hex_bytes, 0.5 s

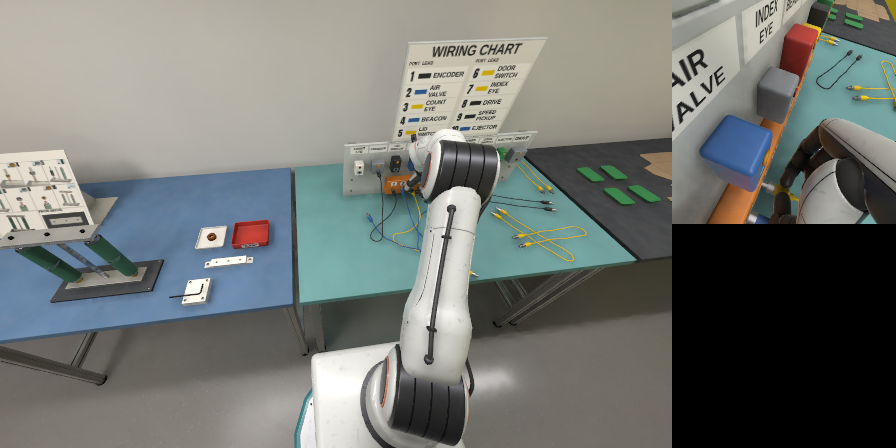R 327 704 790, -32 91 28, 95 30 10, 0, tips 25 51 155, 26 79 157, 9 64 89, -14 61 80, -31 59 72. Base. Head -8 49. Camera 1594, 0 75 66, 100 0 0

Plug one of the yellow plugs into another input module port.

82580180D800800800FFF80181C7EE8027E57EB800800800800800800800800800800800800800800
